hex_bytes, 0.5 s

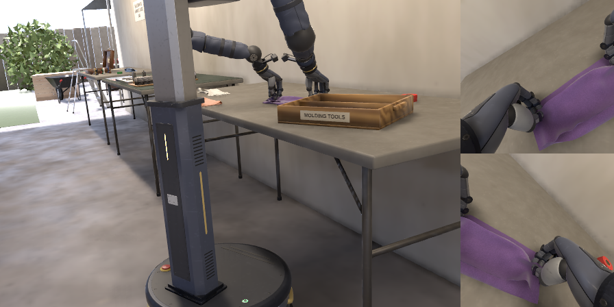R 321 265 1813, -8 100 3, 72 4 69, 0, tips 16 44 121, 20 58 124, 4 58 124, -12 56 122, -27 58 109. L 182 264 1957, 2 100 -8, -72 -4 -69, 0, tips 16 -43 122, 21 -57 125, 4 -55 124, -12 -53 122, -27 -55 109. Base. Camera 1086, -2 25 97, 100 8 0

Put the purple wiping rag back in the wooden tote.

8088017AF7D97FE7FDFFF7FE8107F88087E88068017EE7FB8007EF8018007EE8008098007A28298037E7FFF7FF7EA7FA7F98107F97FF81A7FC800812800801813800800800800
